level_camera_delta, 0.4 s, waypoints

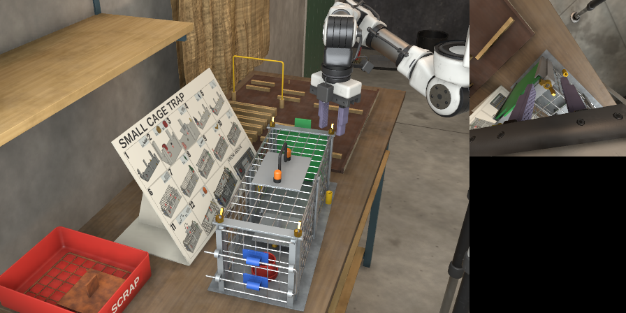R 217 554 1067, 0 100 0, 64 0 -77, 43. Base. Camera 732, -1 51 86, 100 2 0

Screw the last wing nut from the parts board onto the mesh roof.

R500500500500401501500 B500500500
